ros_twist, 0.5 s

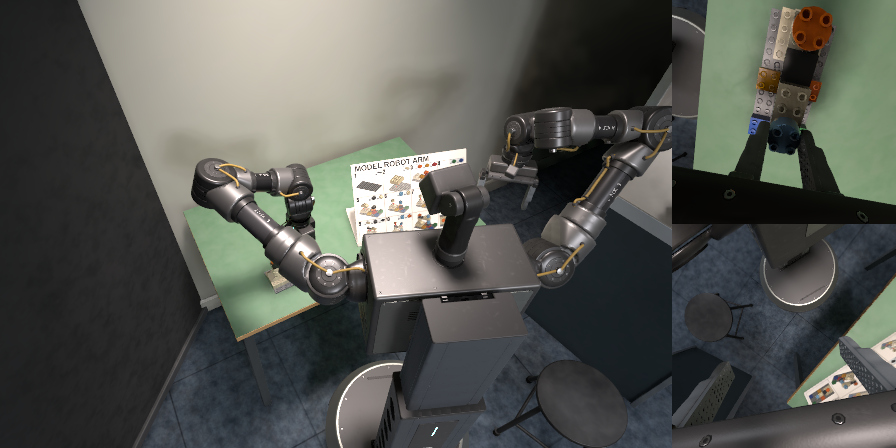R 266 -217 1169, -21 6 -98, 30 95 0, 110. L 402 318 868, 0 0 -100, 90 43 0, 30. Base. Camera -503 311 2022, 65 -8 -76, -10 -99 1

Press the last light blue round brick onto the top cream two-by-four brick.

right_twist: {linear: {x: 0.000, y: 0.000, z: 0.000}, angular: {x: 0.00, y: 0.00, z: 0.00}}
right_gripper: {position: 0.110}
left_twist: {linear: {x: 0.001, y: 0.000, z: 0.004}, angular: {x: 0.00, y: 0.00, z: 0.00}}
left_gripper: {position: 0.048}
cmd_vel: {linear: {x: 0.000, y: 0.000}, angular: {z: 0.000}}
